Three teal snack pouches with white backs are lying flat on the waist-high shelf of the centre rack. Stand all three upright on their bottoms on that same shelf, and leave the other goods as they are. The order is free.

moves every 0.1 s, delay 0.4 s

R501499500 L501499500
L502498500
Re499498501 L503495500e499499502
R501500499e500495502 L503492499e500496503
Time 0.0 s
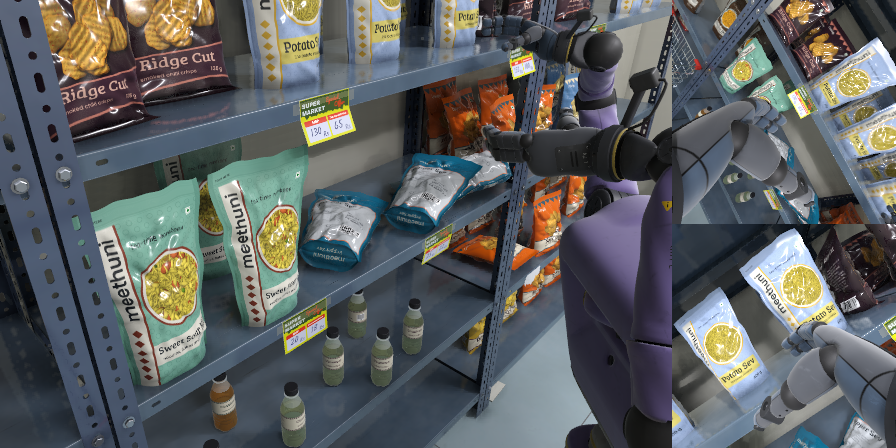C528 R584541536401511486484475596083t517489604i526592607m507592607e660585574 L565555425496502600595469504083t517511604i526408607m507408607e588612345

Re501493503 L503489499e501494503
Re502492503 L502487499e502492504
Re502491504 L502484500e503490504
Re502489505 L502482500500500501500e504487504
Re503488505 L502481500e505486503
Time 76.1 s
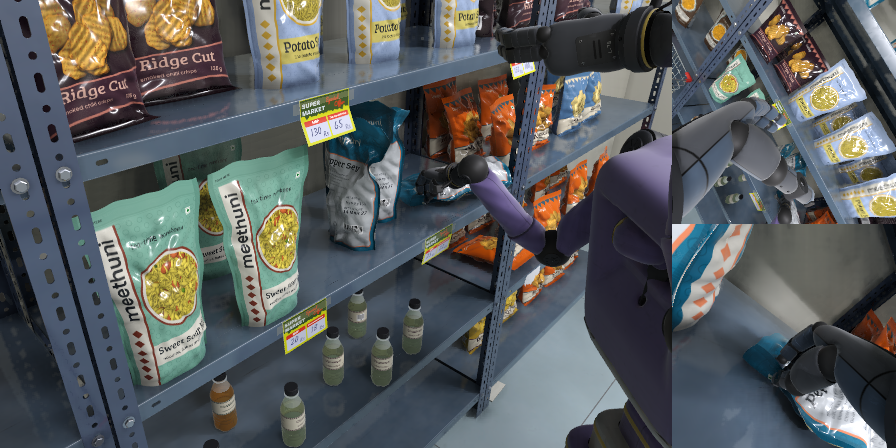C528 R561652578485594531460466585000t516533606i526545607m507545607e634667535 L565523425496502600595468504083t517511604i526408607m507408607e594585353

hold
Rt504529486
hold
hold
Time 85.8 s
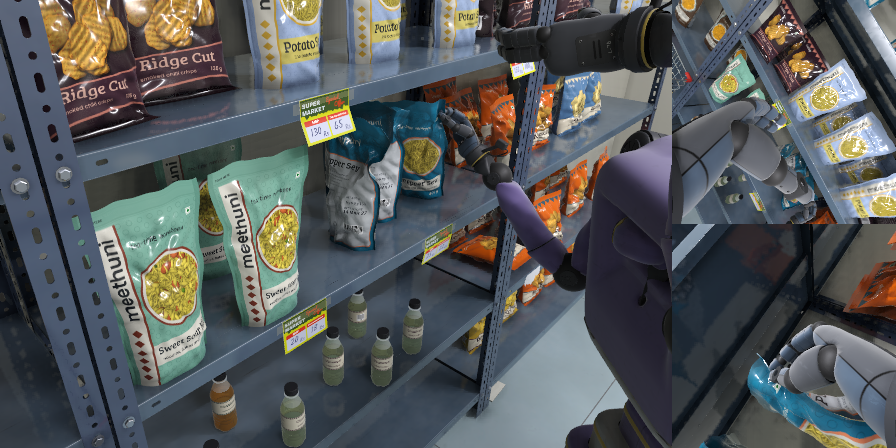C528 R566597577412452496513469594000t521535606i526544607m507544607e642674518 L565523425496502600595468504083t517511604i526408607m507408607e594585353

Ri500478486m500486492
hold
Ri500479487
hold
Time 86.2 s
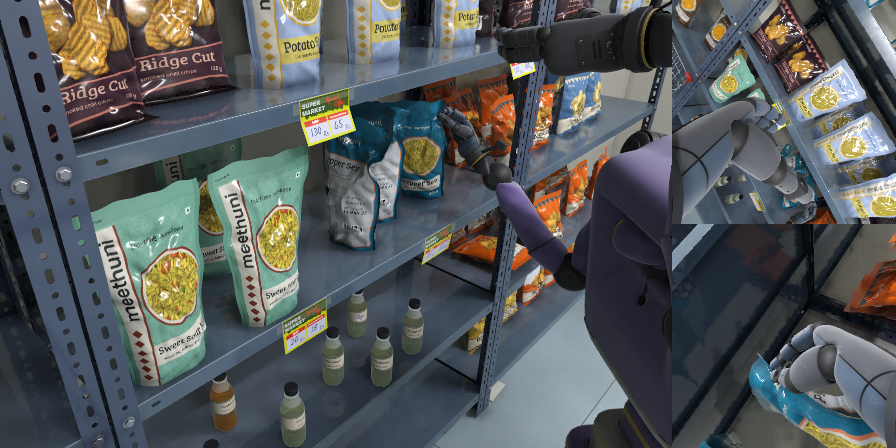C528 R566597576412452496513469594000t519536605i526546608m507546608e642674518 L565523425496502600595468504083t517511604i526408607m507408607e594585353

hold
hold
R506499506497500502500
R510500513494500504500
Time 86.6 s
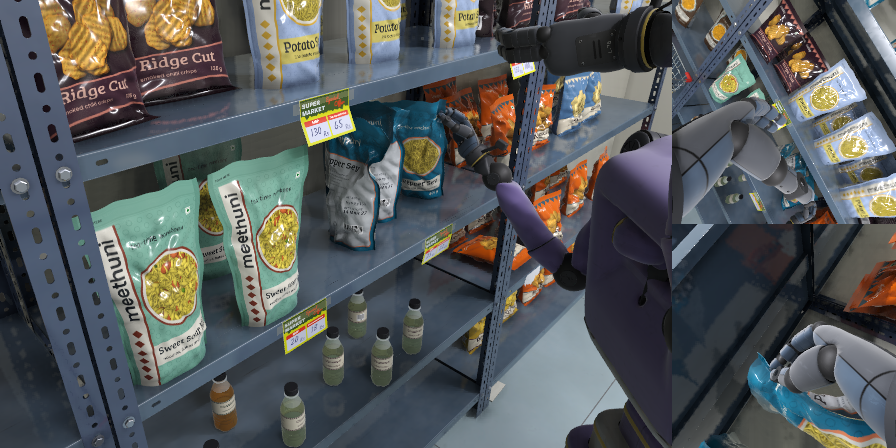C528 R566597577412452496513469594000t520536606i526545607m507545607e642674518 L565523425496502600595468504083t517511604i526408607m507408607e594585353

R511500515492500506500
R512500515492500506500
R512500515493500505500m500488494
R511500514493500505500
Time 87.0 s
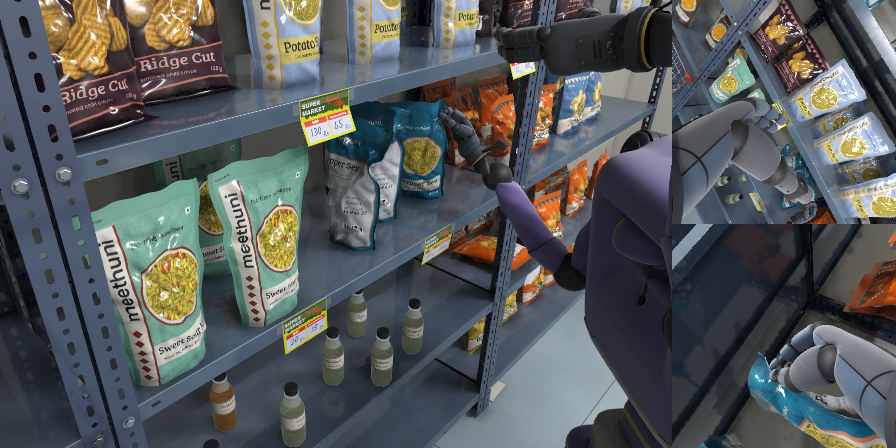C528 R567597578413451497513471595000t521535606i526545607m507545607e641674518 L565523425496502600595468504083t517511604i526408607m507408607e594585353

R507500509
hold
hold
hold
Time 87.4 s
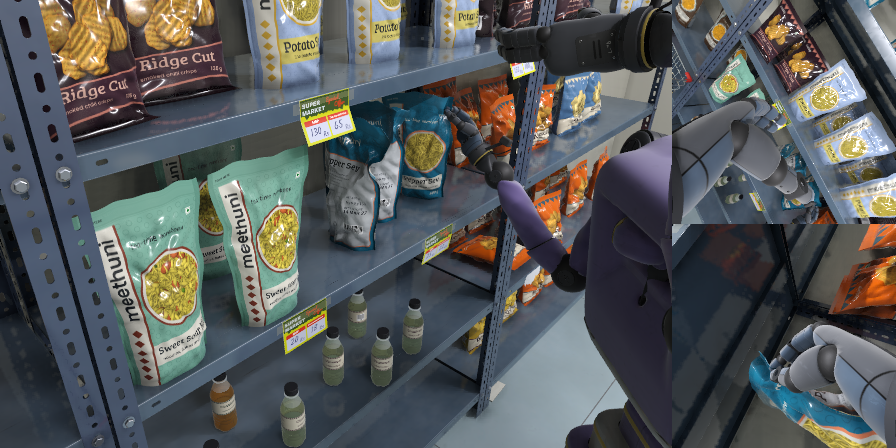C528 R572597584417444503515482597000t520535606i526544607m507544607e639673516 L565523425496502600595468504083t517511604i526408607m507408607e594585353

hold
Ri500478486
Rm500485492
hold
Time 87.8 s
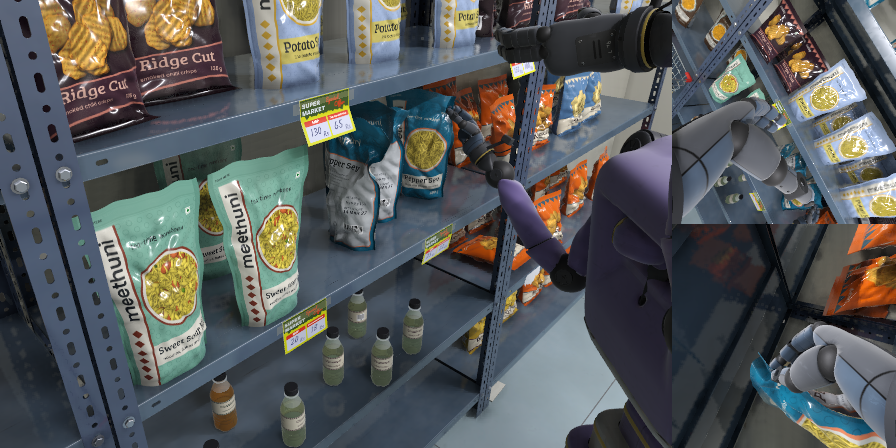C528 R574597587419442505516486598000t519536605i526546608m507546608e639673516 L565523425496502600595468504083t517511604i526408607m507408607e594585353

hold
hold
Ri500476485
hold
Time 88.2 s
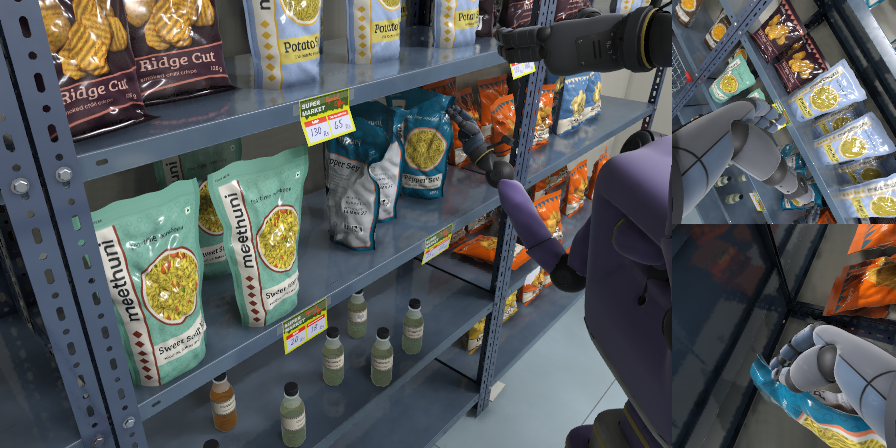C528 R574597586419442505516486598000t519538605i526548609m507547609e639673516 L565523425496502600595468504083t517511604i526408607m507408607e594585353

hold
hold
hold
hold
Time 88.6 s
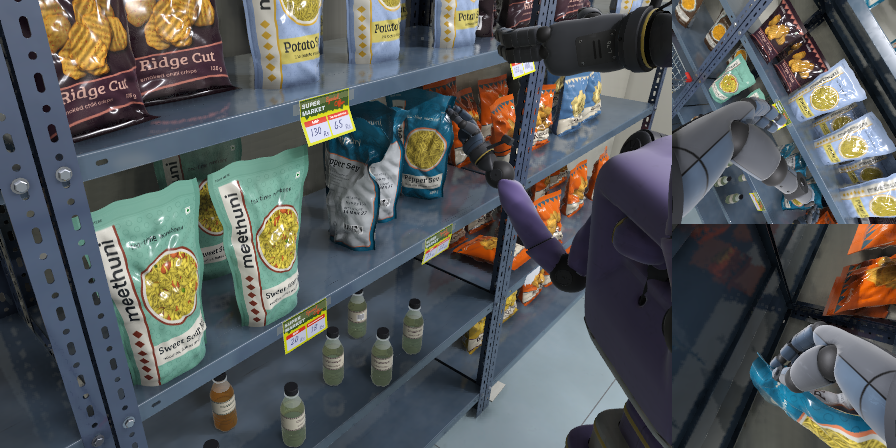C528 R574597586419442505516486598000t518538605i526548609m507548609e639673516 L565523425496502600595468504083t517511604i526408607m507408607e594585353

hold
hold
hold
hold
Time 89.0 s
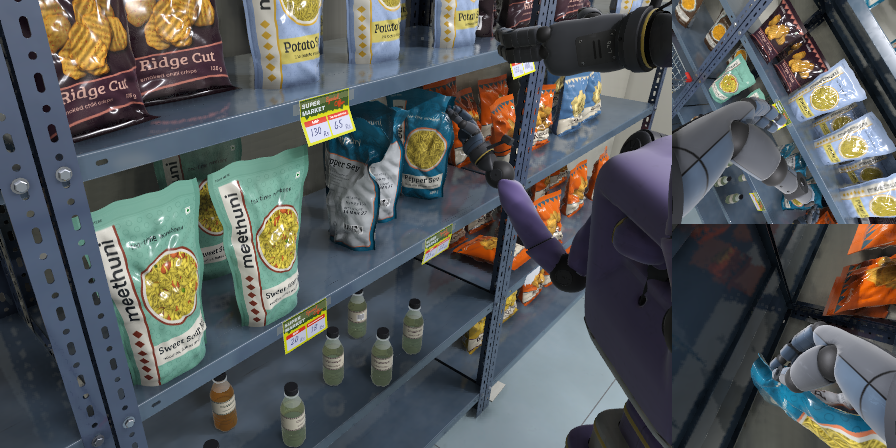C528 R574597586419442505516486598000t520538605i526547609m507547609e639673516 L565523425496502600595468504083t517511604i526408607m507408607e594585353

hold
hold
hold
hold
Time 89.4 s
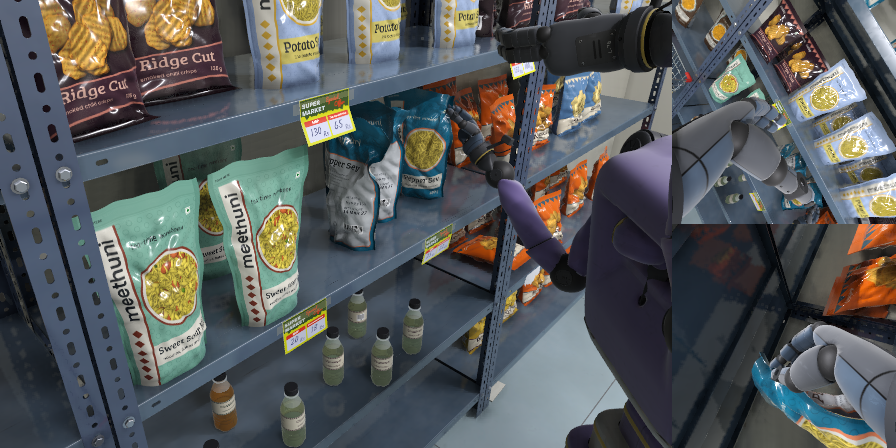C528 R574597586419442505516486598000t520537605i526547609m507547609e639673516 L565523425496502600595468504083t517511604i526408607m507408607e594585353

hold
hold
hold
Rt501525487
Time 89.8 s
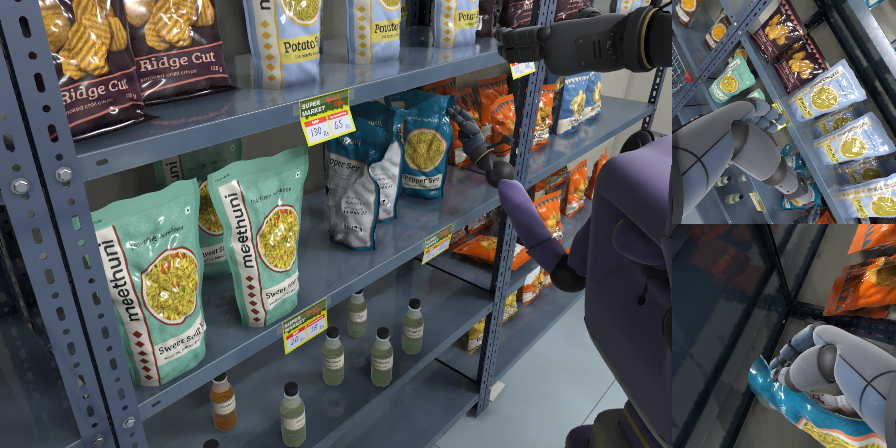C528 R574597586419442505516486598000t520537605i526546608m507546608e639673516 L565523425496502600595468504083t517511604i526408607m507408607e594585353

hold
hold
hold
hold
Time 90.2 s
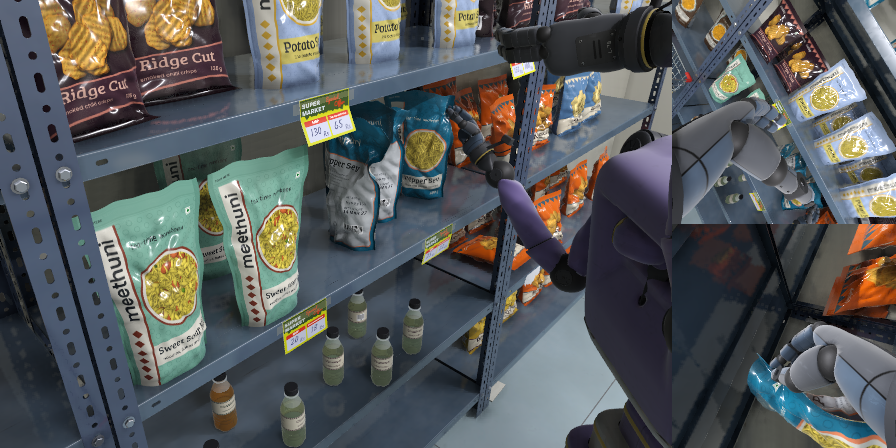C528 R574597586419442505516486598000t520537605i526546609m507546609e639673516 L565523425496502600595468504083t517511604i526408607m507408607e594585353

hold
hold
hold
hold
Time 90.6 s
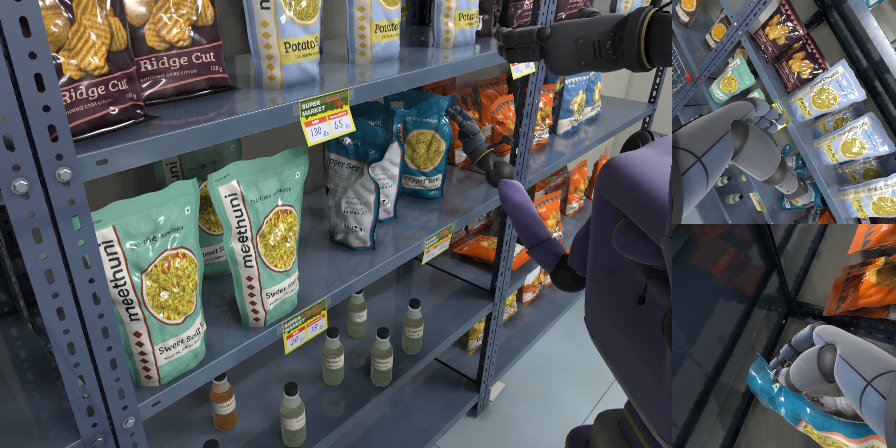C528 R574597586419442505516486598000t520536606i526546608m507546608e638673516 L565523425496502600595468504083t517511604i526408607m507408607e594585353

hold
hold
hold
hold
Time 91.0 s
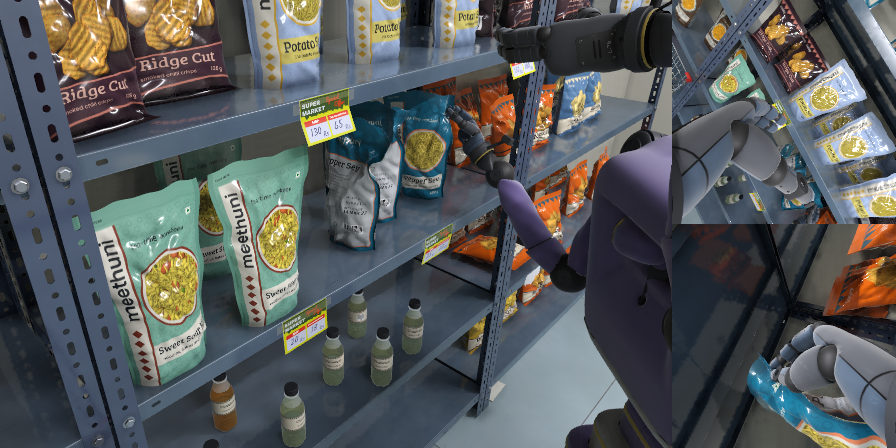C528 R574597586419442505516486598000t520537605i526547609m507546609e639673516 L565523425496502600595468504083t517511604i526408607m507408607e594585353

hold
R503499500t501523489i500483489m500490494
Rt498499500i500504499m500510501
R503499500t497467502i500528502m500532502
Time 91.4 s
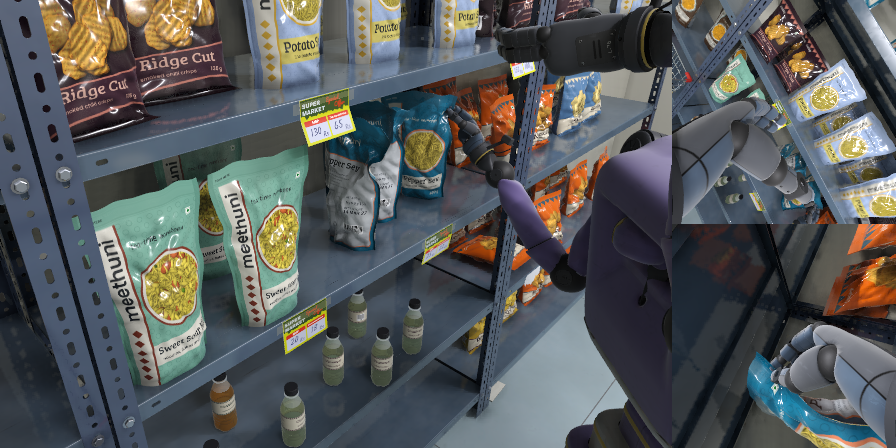C528 R574597586419442505516486598000t519535606i526546608m507546608e639673516 L565523425496502600595468504083t517511604i526408607m507408607e594585353

Rt498456499i500541500m500545499
Rt499453496i500537499m500539498
Rt500474495i500523496m500522496
R502498499t500490497
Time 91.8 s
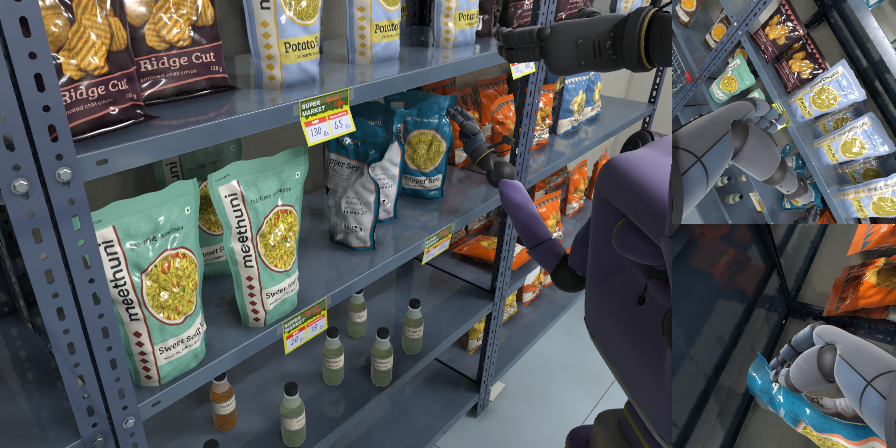C528 R574597586419442505516486598000t519536606i526546608m507546608e639673516 L565523425496502600595468504083t517511604i526408607m507408607e594585353

R503498499i500503499m500503499
R503499500
R504499500
R505498500500500501500
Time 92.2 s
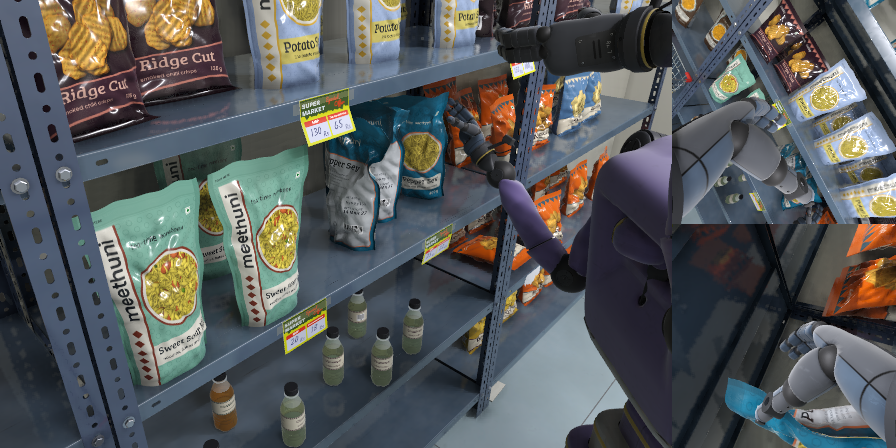C528 R574598587419442505516486598083t517490605i526589608m507589608e639673516 L565523425496502600595468504083t517511604i526408607m507408607e594585353

R507498499
R510498499
R513497498
R518497498501500501500
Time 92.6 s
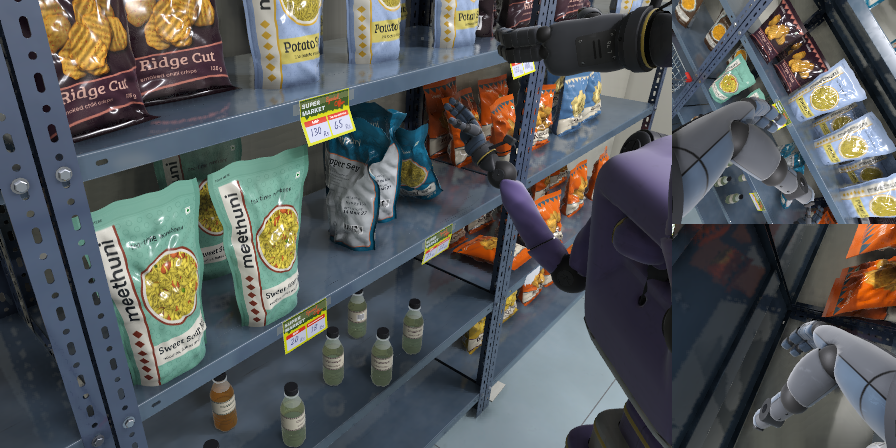C528 R575598586419442505516486598083t517489604i526592607m507592607e640673516 L565523425496502600595468504083t517511604i526408607m507408607e594585353

R526497498501500502500
R537498497501499503500
R546500495502498504500
R551501495503497507500
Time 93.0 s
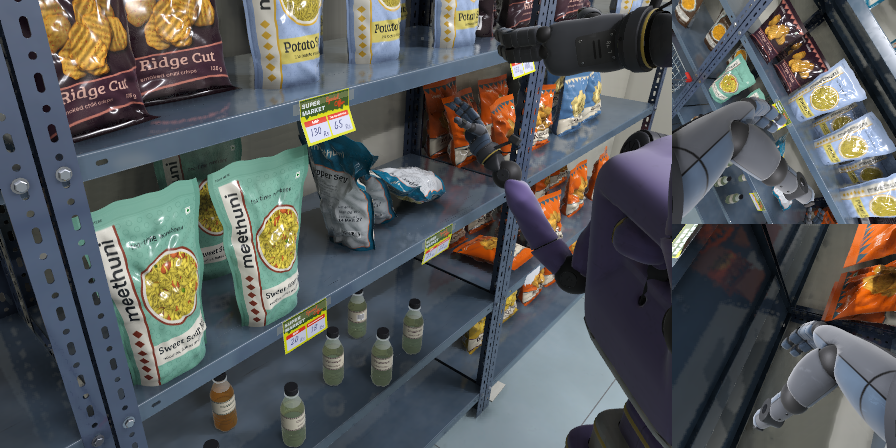C528 R579597586419442505516486598083t517489604i526592607m507592607e642674516 L565523425496502600595468504083t517511604i526408607m507408607e594585353

R548502495503496508500
R529501497502497505500
R510499499
R501499500501500501500
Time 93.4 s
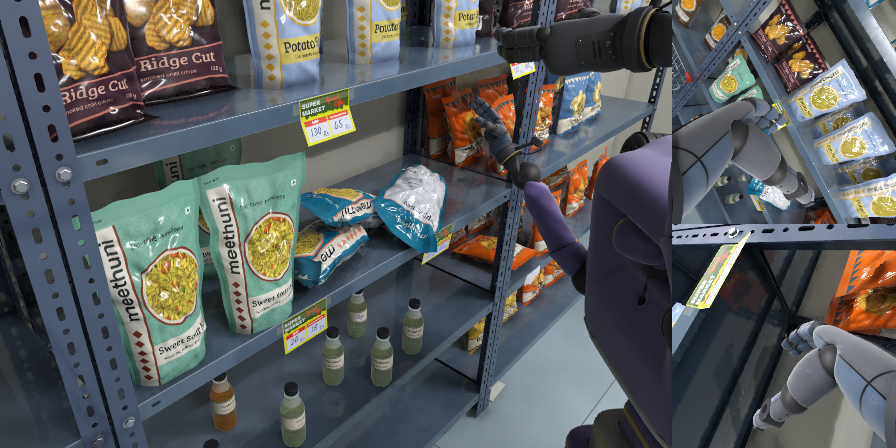C528 R594597584421438503515485598083t517489604i526592607m507592607e655677516 L565523425496502600595468504083t517511604i526408607m507408607e594585353

R500499500
hold
hold
hold
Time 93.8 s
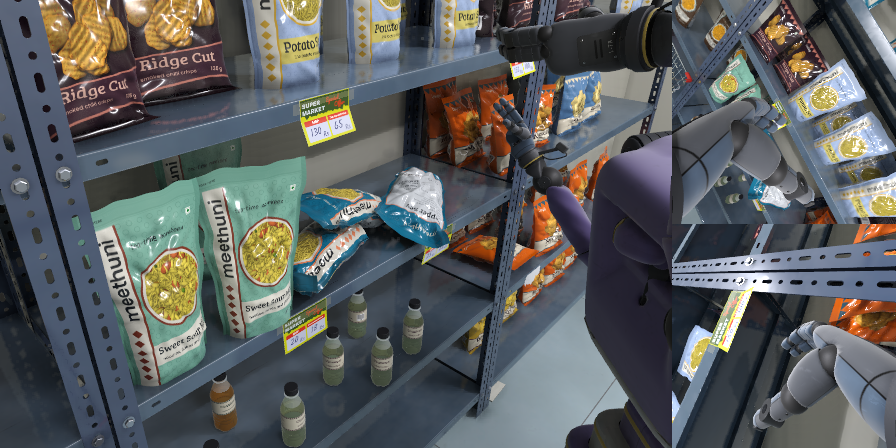C528 R607597583426433498513483598083t517489604i526592607m507592607e670677517 L566523425496502600595468504083t517511604i526408607m507408607e594585353

hold
hold
hold
hold
